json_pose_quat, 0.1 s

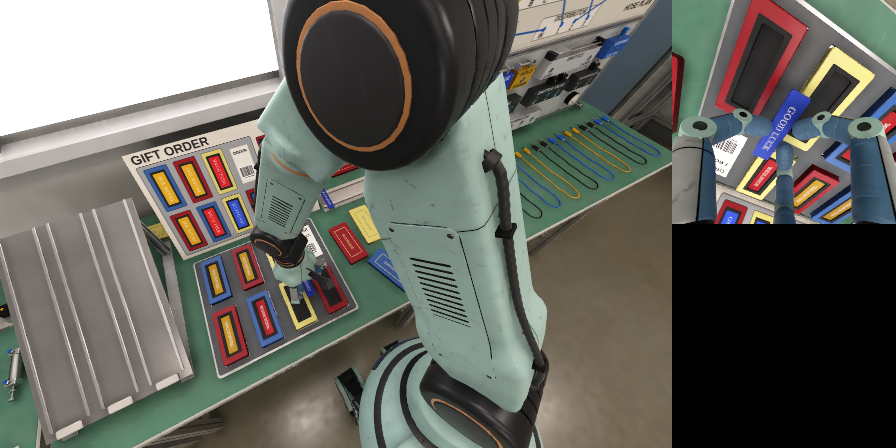R 302 129 878, 0 -6 -100, 3 100 -6, 22, tips 0 -22 133, 15 10 131, -15 10 132. Base. Head -28 56. Camera 35 177 1516, 49 -26 -83, -47 -88 0
{"arm": {"position": [0.302, 0.129, 0.878], "rotation": [0.002, 0.014, 0.999, -0.032], "gripper": 0.022, "thumb": [0.000, -0.022, 0.133], "index": [0.015, 0.010, 0.131], "middle": [-0.015, 0.010, 0.132]}, "base": [0.000, 0.000, 0.000], "head": [-0.490, 0.977]}

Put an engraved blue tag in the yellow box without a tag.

{"arm": {"position": [0.285, 0.153, 0.877], "rotation": [0.000, 0.013, 0.999, -0.029], "gripper": 0.007, "thumb": [0.000, -0.017, 0.130], "index": [0.016, 0.006, 0.130], "middle": [-0.016, 0.007, 0.131]}}
